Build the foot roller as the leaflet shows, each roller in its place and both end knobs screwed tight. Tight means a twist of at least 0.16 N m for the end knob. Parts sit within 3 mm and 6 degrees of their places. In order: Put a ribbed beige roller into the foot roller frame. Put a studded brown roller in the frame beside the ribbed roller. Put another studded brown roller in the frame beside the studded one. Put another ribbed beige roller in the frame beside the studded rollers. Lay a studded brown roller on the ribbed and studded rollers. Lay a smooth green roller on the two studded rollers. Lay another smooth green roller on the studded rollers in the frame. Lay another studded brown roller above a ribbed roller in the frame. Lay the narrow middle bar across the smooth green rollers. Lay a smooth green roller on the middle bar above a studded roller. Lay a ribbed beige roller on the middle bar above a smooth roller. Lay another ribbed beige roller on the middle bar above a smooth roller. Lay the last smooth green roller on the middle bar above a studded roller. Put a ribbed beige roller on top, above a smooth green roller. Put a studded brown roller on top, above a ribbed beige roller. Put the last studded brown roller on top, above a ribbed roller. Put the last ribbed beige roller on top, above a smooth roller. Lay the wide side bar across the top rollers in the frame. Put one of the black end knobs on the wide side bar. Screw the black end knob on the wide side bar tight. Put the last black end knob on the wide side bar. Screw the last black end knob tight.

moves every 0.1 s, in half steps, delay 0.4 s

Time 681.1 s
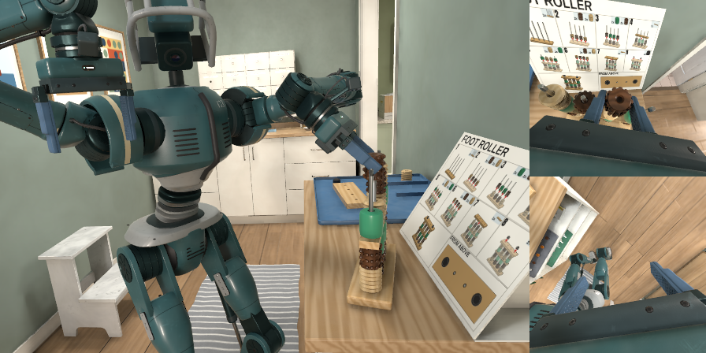C515 R430520390500600498434499425110e358484396 L551543416569567474464500407041e551508495

L500532500
L500540500
L502538501
L502528501
L502520501
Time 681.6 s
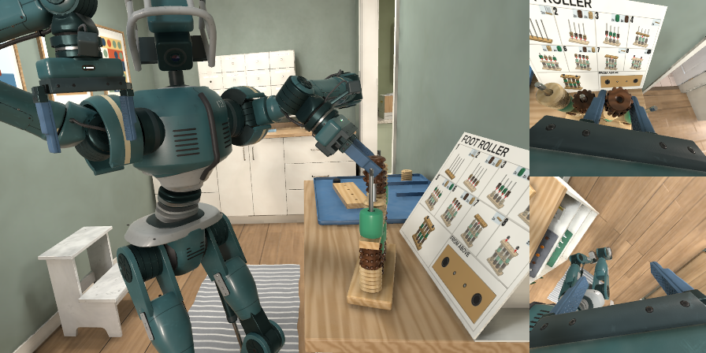C515 R430520390500600498434499425110e358484396 L551545416569568474464500407041e551510495

L500514503
hold
hold
hold
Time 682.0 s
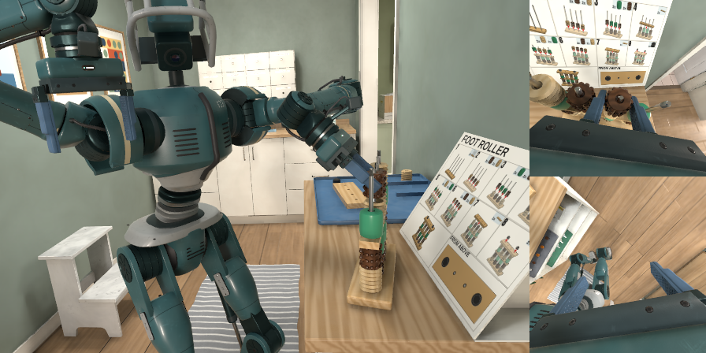C515 R430520390500600498434499425110e358484396 L551552416569568474464500407041e552513494

L502502501500498500514
L502502501500498500507
hold
hold
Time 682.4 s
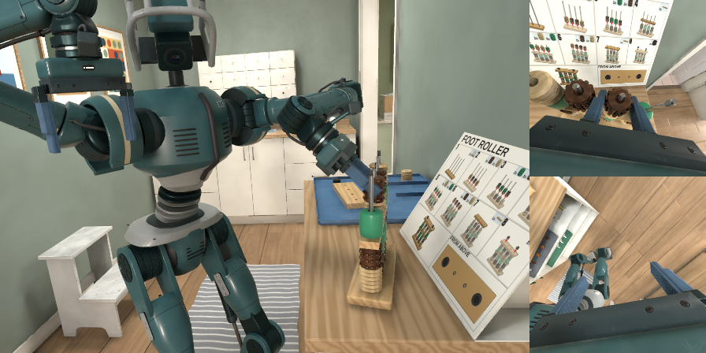C515 R430520390500600498434499425110e358484396 L551553416569567473464500407041e552513494

L499500502
L495496503
L485492505
L474486509
L463482510e494482492
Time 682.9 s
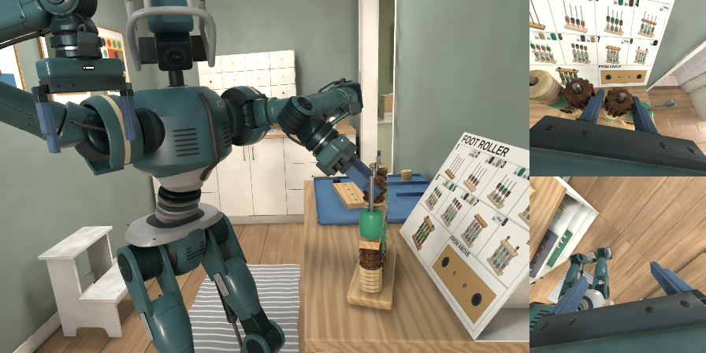C515 R430520390500600498434499425110e358484396 L551554416569567474465500406047e551514494

L454480514e491468492
L453482518e488460492
L470490514e491472498
hold
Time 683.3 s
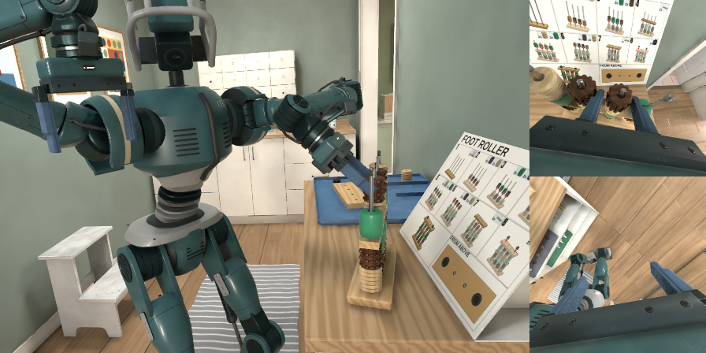C515 R430520390500600498434499425110e358484396 L548552417569567474465500406048e551512493

L500500500
hold
hold
hold
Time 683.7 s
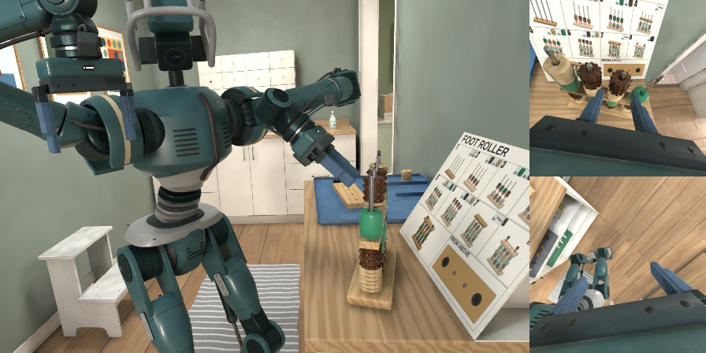C515 R430520390500600498434499425110e358485396 L540549420569567474465500406048e549506492

L503500521500502500515e506486518
L506500545e513472540
L514498573e524476565
L518498589502502501500e529492583
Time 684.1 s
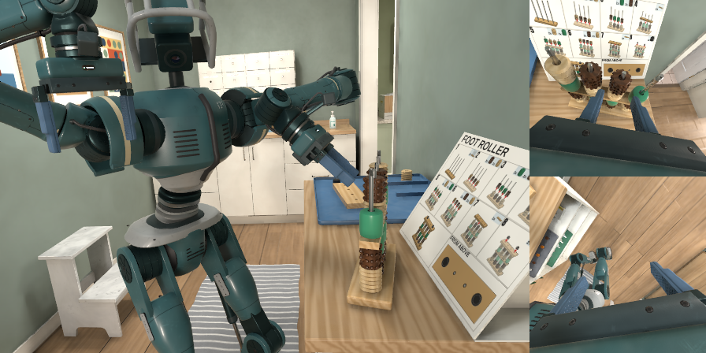C515 R430520390500600498434499425110e358484396 L540549420569567474465500406048e549506492

L525500597502506501500e531500603
L528500597500508500500
L535502598500510500500
L545504596502512501500
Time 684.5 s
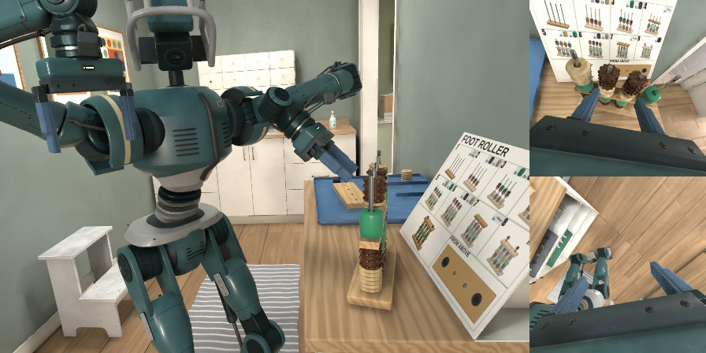C515 R430520390500600498434499425110e358484396 L542548431569567473464500407063e552502500

L555506589502514501500
L563508580500516500500
L568514574500516500500
L572516569500516500500
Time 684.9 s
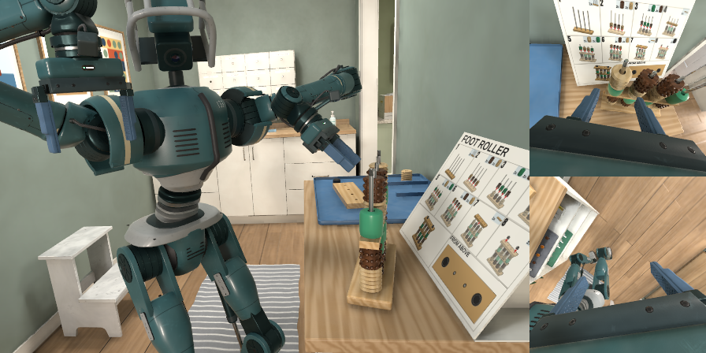C515 R430520390500600499434499425110e358484396 L550549454566568468456500410063e558505531

L573518565501514498500
L574518561501512498500
L573520562500510500500
L574522568500508500500
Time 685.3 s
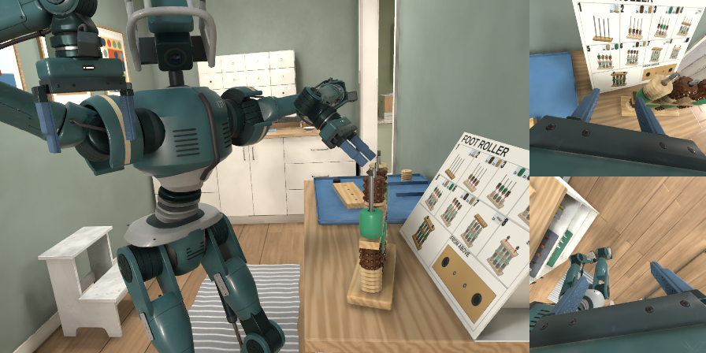C515 R430520390500600499434499425110e358484396 L564551469562568460446499416063e552515563

L574520574
L570516572500502500500
L564516576
L559518579
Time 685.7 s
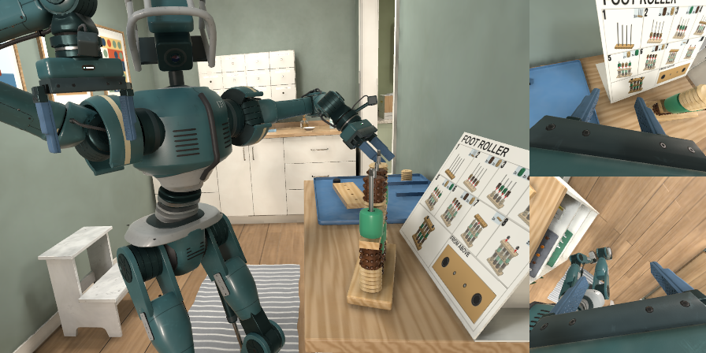C515 R430520390500600499434499425110e358484396 L580556483559568456440500420063e539522581

L555516586500496500500e453520534
L551514591500494500500e454520529
L549514594500494500500e457518526
L544518593501494498500
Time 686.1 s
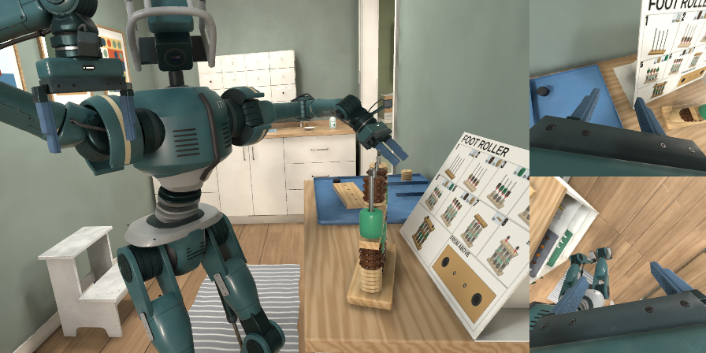C515 R430520390500600498434499425110e358484396 L592559496558568455439500421063e531525589

L540520595500492500500
L539514593500492500500
L537512595500492500500
L539510599500492500500e475510510
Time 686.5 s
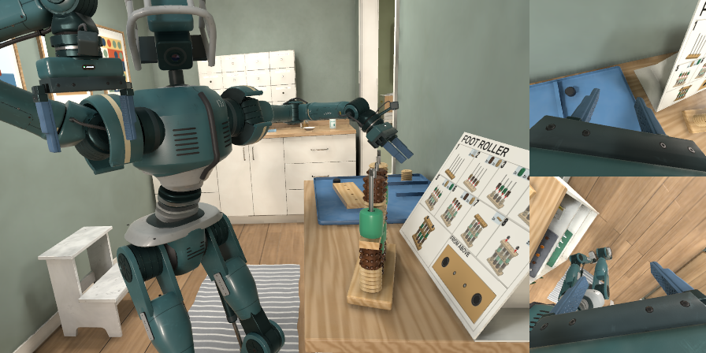C515 R430520390500600498434499425110e358484396 L604563518560568457442500418063e520529596

L538512603500492500500e481514507
L534516602501492498500e485512505
L533516599501492498500e489508504
L533512597500492500500e497506500
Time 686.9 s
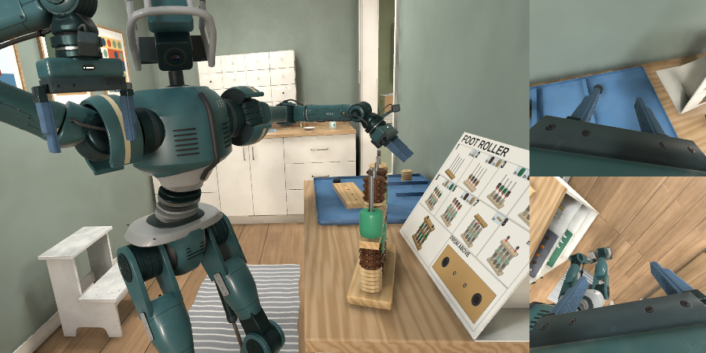C515 R430520390500600498434499425110e358484396 L612565538562568461447499415063e514530599

L532514595500492500500e501506498
L529522596500492500500e505508497
L526526596500492500500e510508495
L527530591500492500500e515508492
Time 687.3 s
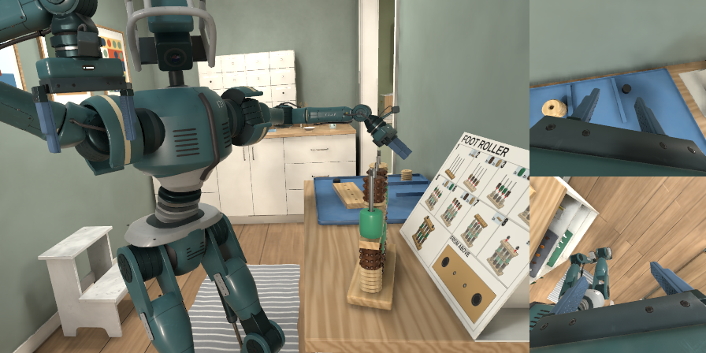C515 R430520390500600498434499425110e358484396 L620568559564568464451500413063e512532599

L522538579503492500500e518508491
L518544560503494500500
L510542537
L507534522500498500500
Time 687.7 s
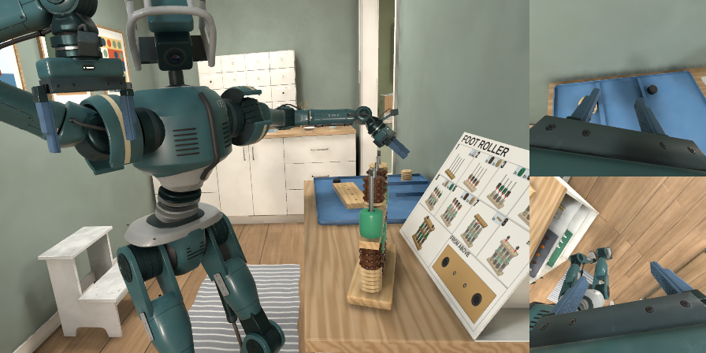C515 R430520390500600498434499425110e358484396 L626573579566568467456499410063e514534598

L503520508
hold
hold
hold
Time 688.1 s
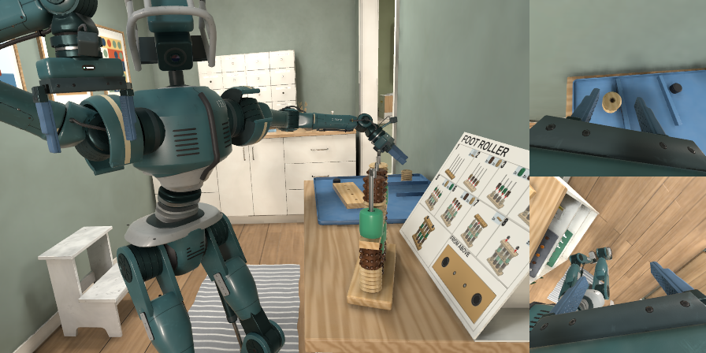C515 R430520390500600498434499425110e358484396 L628582588567568469459500409063e517535597

L503510500500500500496
L504520498
L508528497
L510532498
L511534496
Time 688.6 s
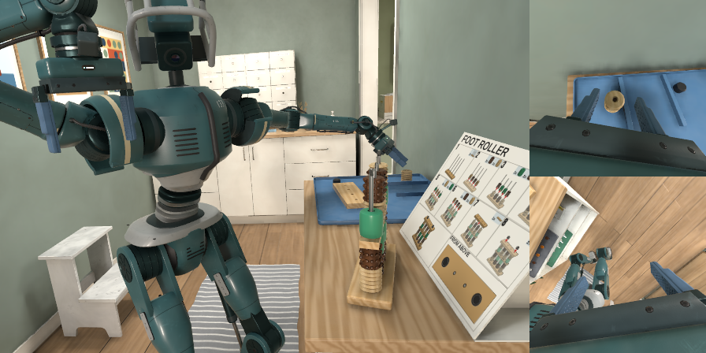C515 R430520390500600498434499425110e358484396 L628583588567568470459500409063e518535596

L510534498
L510528498
L507522498
L504514498
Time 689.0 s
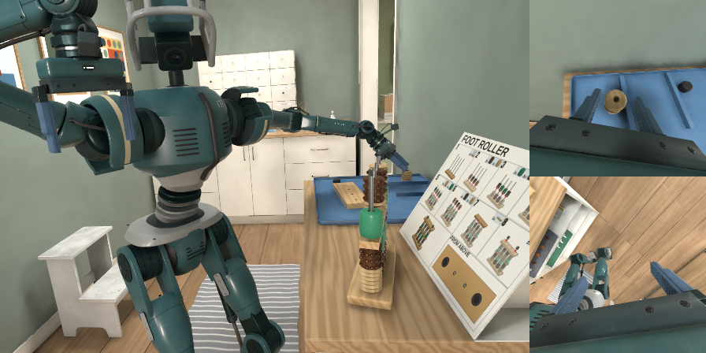C515 R430520390500600498434499425110e358484396 L630589588567568470459500409059e521536594

L500510500
L500506500
hold
L500500500
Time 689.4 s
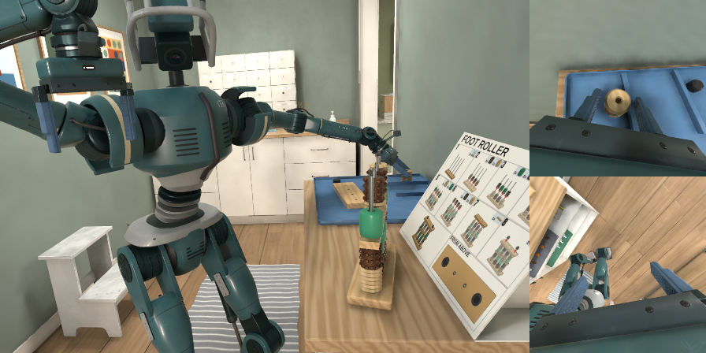C515 R430520390500600498434499425110e358484396 L632595587567568470459500409059e524537592

L498500499500500500460
L498500499500500500460
L500500500500500500460
L502500501500500500460
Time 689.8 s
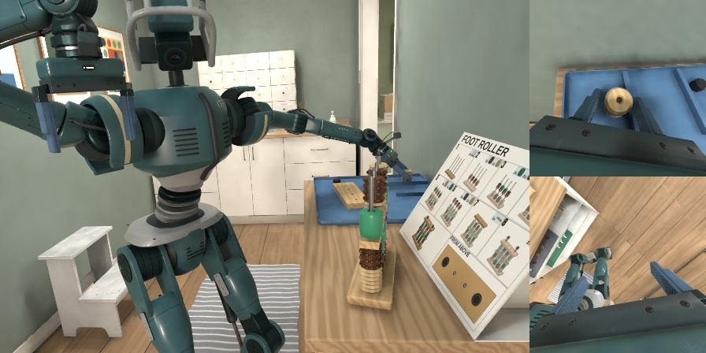C515 R430520390500600498434499425110e358484396 L632596587567568470459500409059e524537592

L500500500500500500490
L500500500500500500490
L500500500500500500490
hold
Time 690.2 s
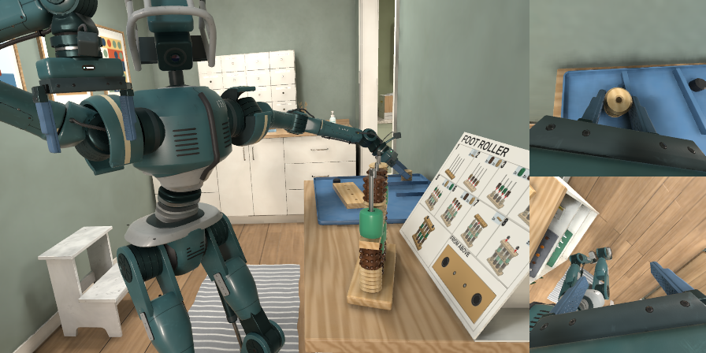C515 R430520390500600498434499425110e358484396 L632595587567568470459500409041e524537592

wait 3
L500486497e493502505
L500470494
L496452489
L491438482500502500500
L484426466
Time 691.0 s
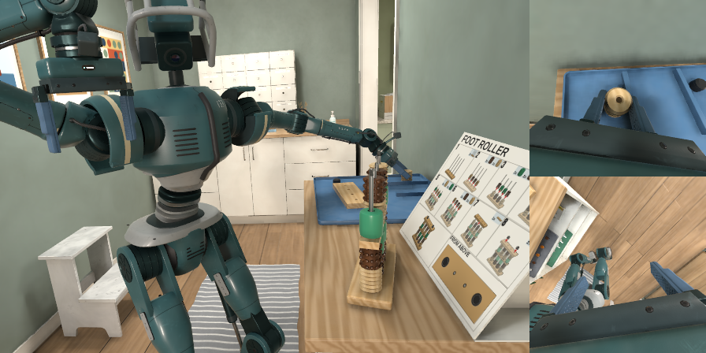C515 R430520390500600498434499425110e358484396 L632595587567568470459500409041e524537592

L480420449500504500500
L478424437500506500500e473492514
L477434431
L476440427498506499500
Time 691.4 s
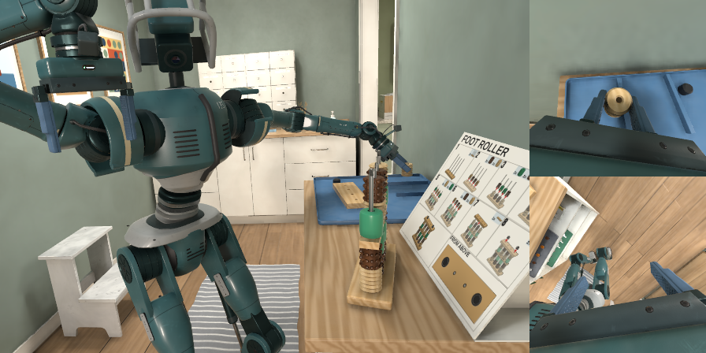C515 R430520390500600498434499425110e358485397 L631585584567568469458500409041e519534596

L471444423500506500500
L469444419500506500500
L471450417499506502500e500498500
L471454417497508500500e504502498
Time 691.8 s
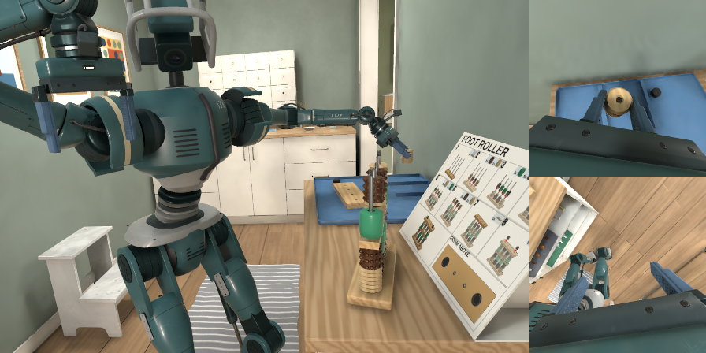C515 R430520390500600498434499425110e358484396 L626569571566568468456500410041e515532598

L469454419498508499500e508498497
L468456417500508500500e512494495
L468456415500506500500e518492491
L465458415500506500500e522492490
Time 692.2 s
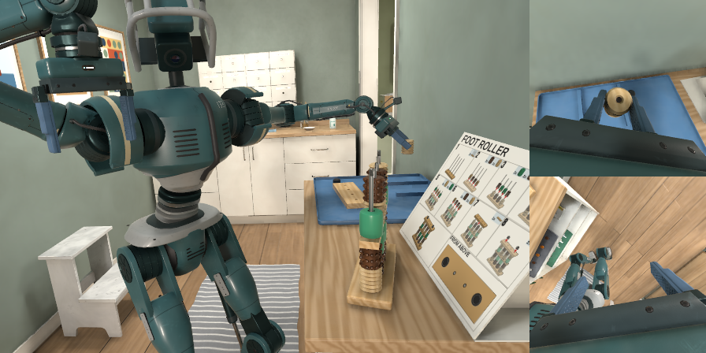C515 R430520390500600498434499425110e358484396 L620558554564568465452500412041e514531599

L464456419500506500500
L462456418499506502500
L462458412499506502500
L463464411500506500500
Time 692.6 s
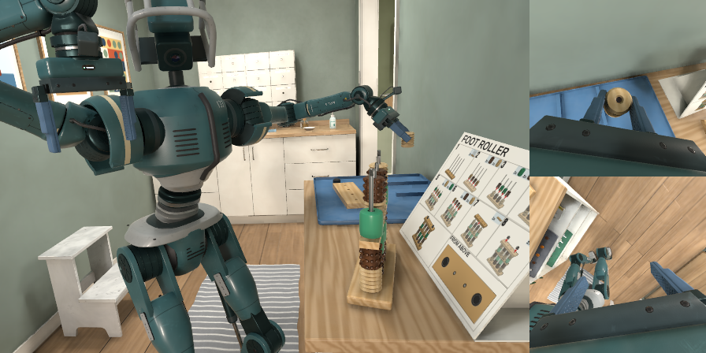C515 R430520390500600498434499425110e358484396 L613550539563568462448500415041e516530598

L463468411500506500500
L460470414
L458472414500504500500
L454474416
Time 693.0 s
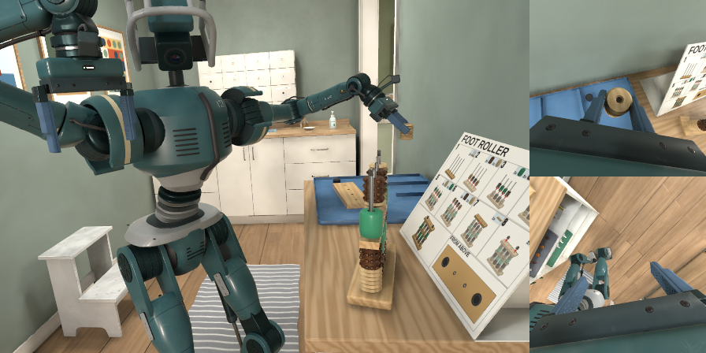C515 R430520390500600498434499425110e358484396 L604540519561568459444500417041e524526594

L449474415
L448476416500498500500
L445478416500496500500
L442480417500494500500e553466432
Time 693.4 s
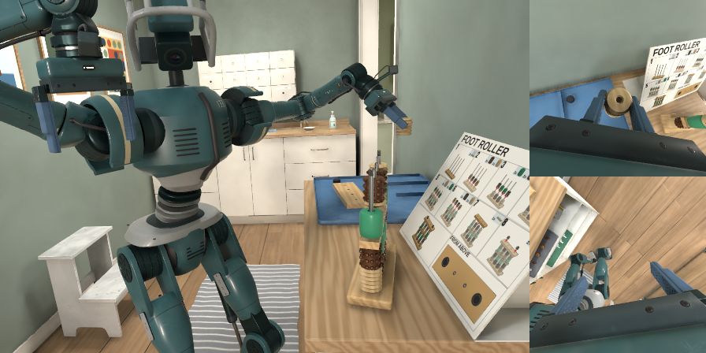C515 R430520390500600498434499425110e358484396 L596534501560568457442500419041e534522586

L441484421500494500500e548462428
L443486422500492500500e546460418
L446488422500490500500e542460410
L452488420500490500500
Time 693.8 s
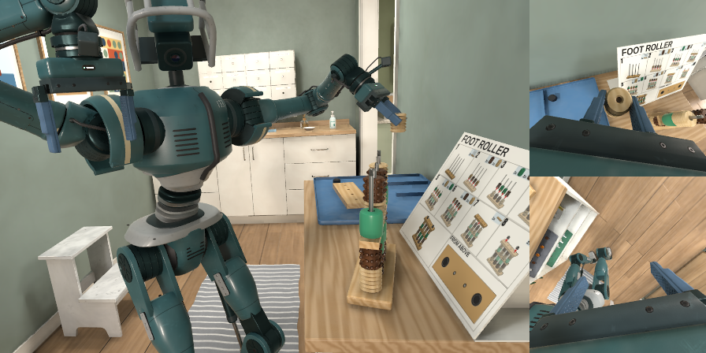C515 R430520390500600498434499425110e358484396 L584529483561568458443500417041e545517574

L456486416500490500500
L456492416499490502500
L453498413500490500500
L456502410500492500500
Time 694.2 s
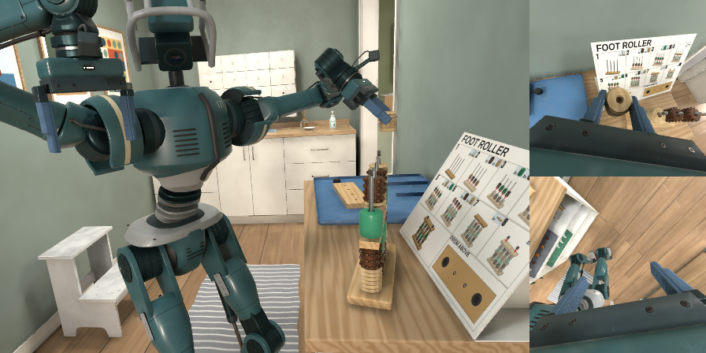C515 R430520390500600498434499425110e358485396 L572526467563568462449500414041e554508555

L457502406500492500500e496470384
L461502407498492499500e485474388
L464500409498494499500e479480395
L467502409500494500500
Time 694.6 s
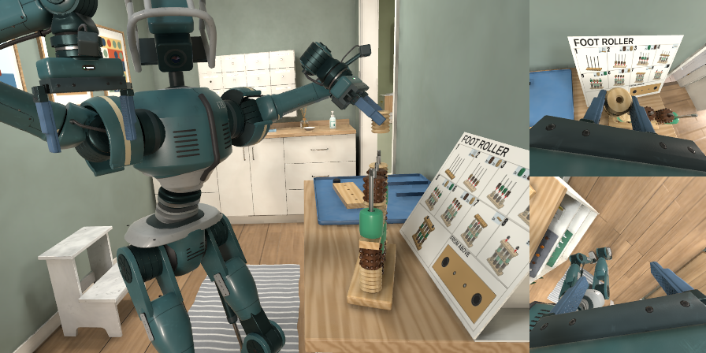C515 R430520390500600498434499425110e358484396 L564525451566568467455500411041e557503537

L471502407500494500500
L470508406500496500500
L469512410498496499500
L473514424
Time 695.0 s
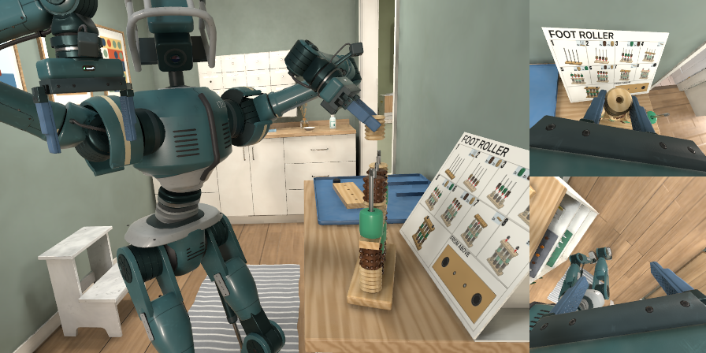C515 R430520390500600498434499425110e358484396 L555525430568568471460500408041e553497508

L481514439
L490512460499500502500
L495512475
L496510486
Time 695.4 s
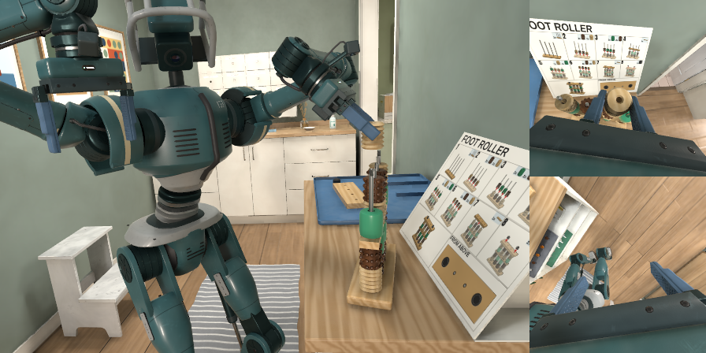C515 R430520390500600498434499425110e358484396 L549527413569568474464500407041e546497493

L498508493
hold
hold
hold
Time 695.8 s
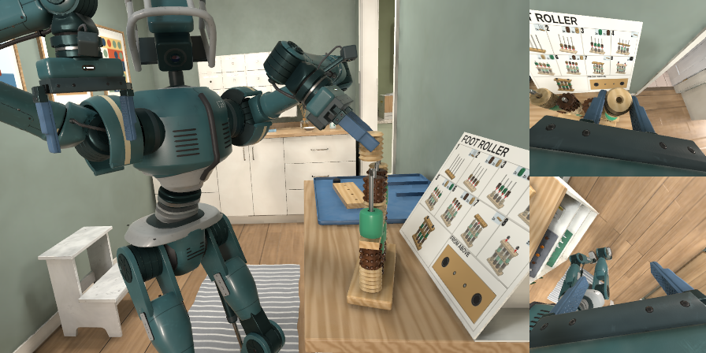C515 R430520390500600498434499425110e358484396 L546530403569568474465500406041e541499484

L500502500
L500504497
L500508497
L498508499
L500510500
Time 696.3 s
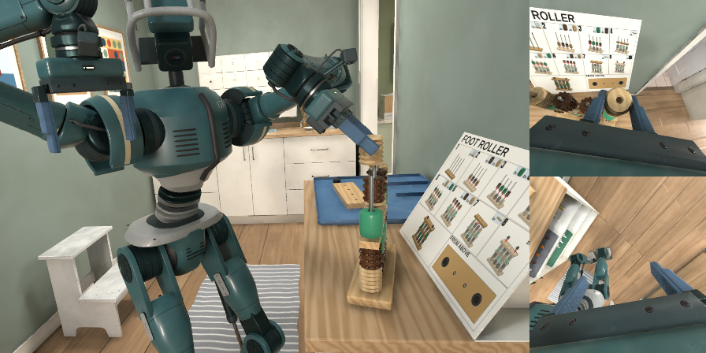C515 R430520390500600498434499425110e358484396 L546531402569568474465500406041e541499483

L500510500
L502510501
L500508503
L499510502
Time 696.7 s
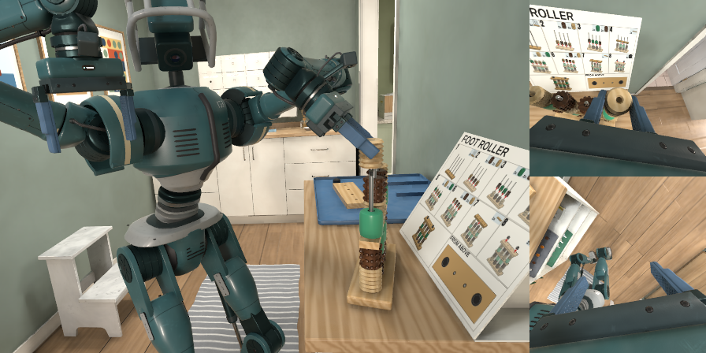C515 R430520390500600498434499425110e358484396 L546532402569568474465500407041e541500483

L498510499
L498512499
L498512499
L498512499
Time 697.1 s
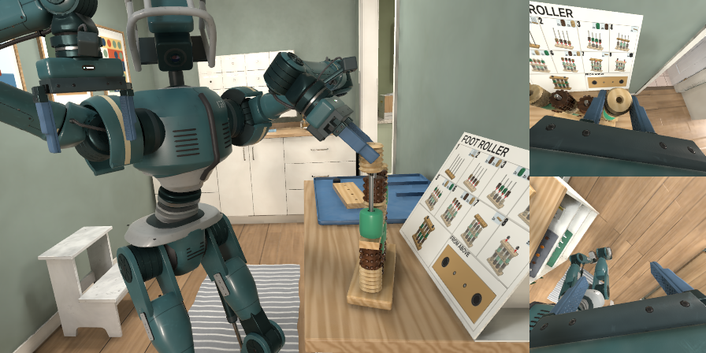C515 R430520390500600498434499425110e358484396 L546534402569568474465500407041e542501483

L498512499
L498510499
hold
L498500499500500500500
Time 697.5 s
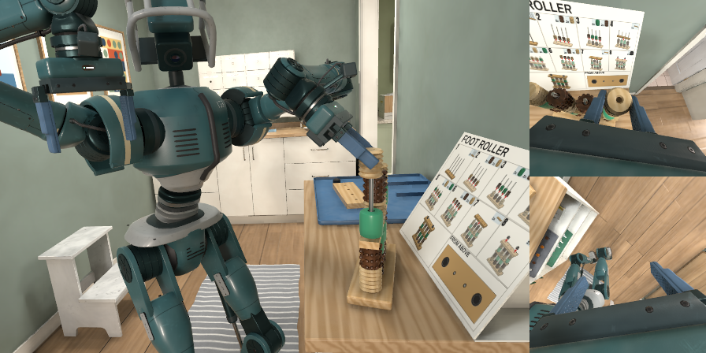C515 R430520390500600498434499425110e358484396 L546537402569568474465500406041e542502483

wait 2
L500508497
L500518497
L497530497
L496538499
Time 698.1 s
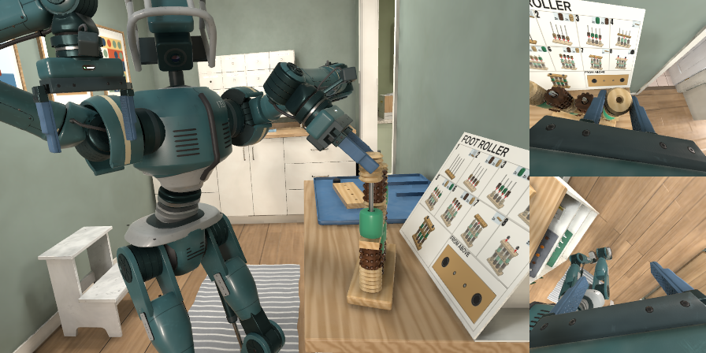C515 R430520390500600498434499425110e358484396 L546538402569568474465500406041e542503482

L493544499
L493542499
L496538499
L497530500
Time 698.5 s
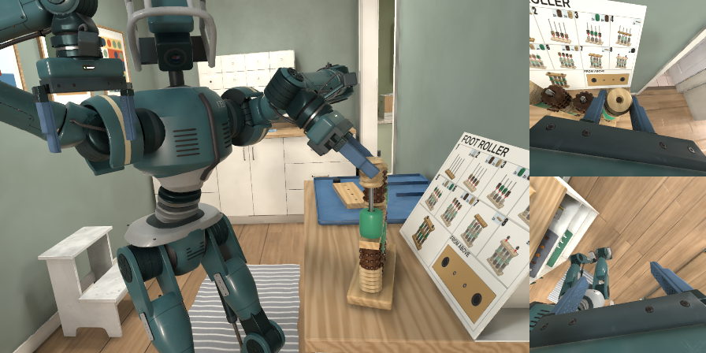C515 R430520390500600498434499425110e358484396 L546542402569568474465500406041e542505482

L500522500
L497516500
hold
L497504500
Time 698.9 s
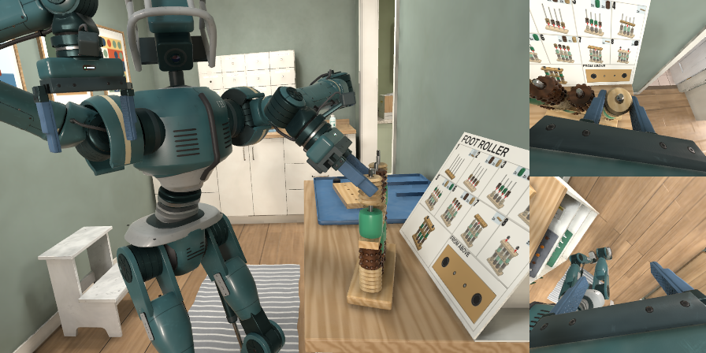C515 R430520390500600498434499425110e358484396 L546550402569567474465500406041e543509482

hold
hold
L497502500500500500514
L497502500500500500507
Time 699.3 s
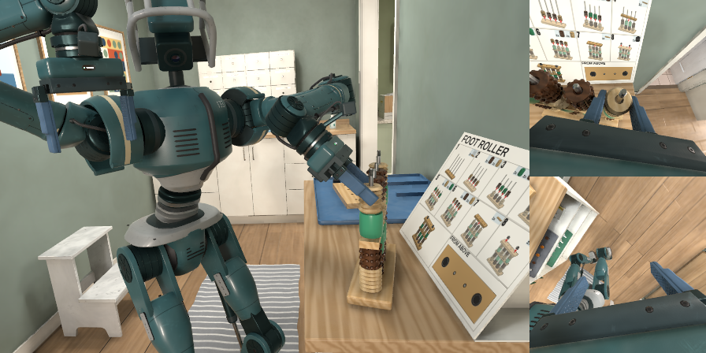C515 R430520390500600498434499425110e358484396 L546553402569567474465500406041e543510482

hold
hold
L499498502
L492494503
L479488509
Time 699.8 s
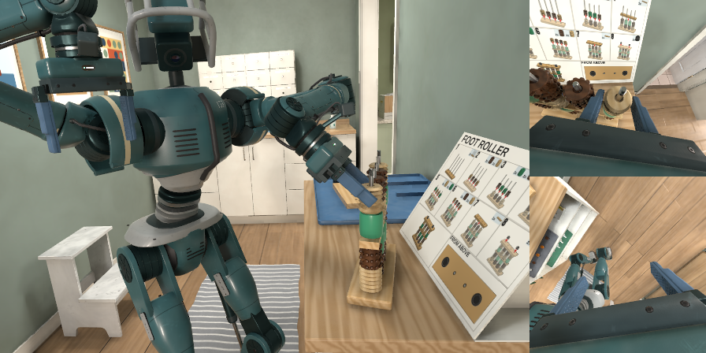C515 R430520390500600498434499425110e358484396 L545553402569567474465500406048e543510482

L467482511
L459478515e491480495
L456476518
L463482516
L482490509
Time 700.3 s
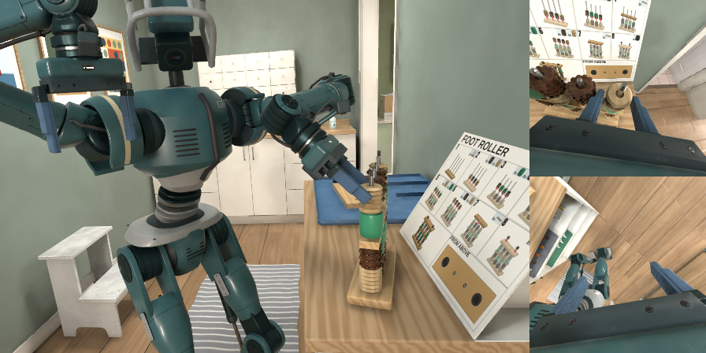C515 R430520390500600498434499425110e358484396 L541551403569567474465500406048e543509481

L496498502
hold
hold
L503502521
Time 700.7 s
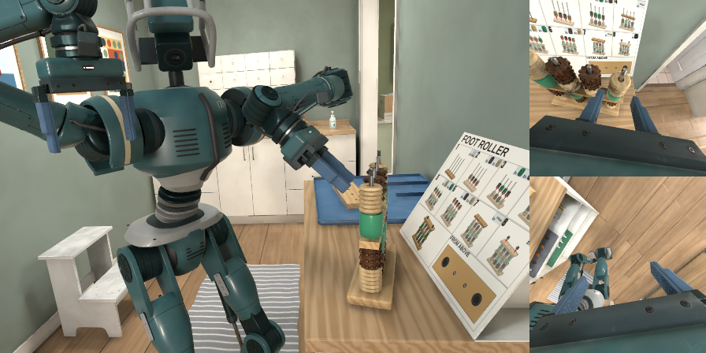C515 R430520390500600498434499425110e358484396 L534547406569567474465500406048e541506480

L509502545
L517502570500502500500e530472557
L521500583502504501500e536466572
L522500592500504503500e539480583
L520502593500506503500
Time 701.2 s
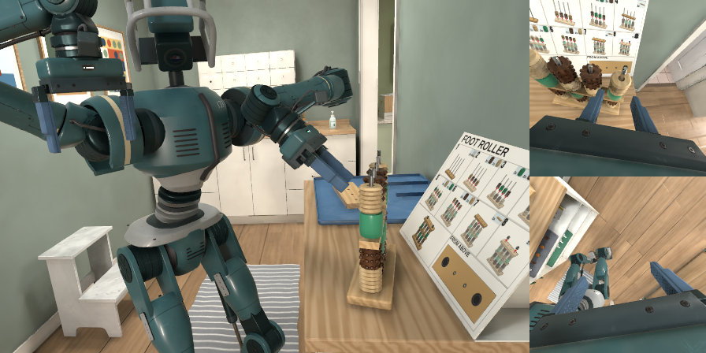C515 R430520390500600498434499425110e358484396 L535547409569567474465500406048e543506484

L526504596503508503500
L529502596503510503500
L532504593503512505500
L535502588503516505500
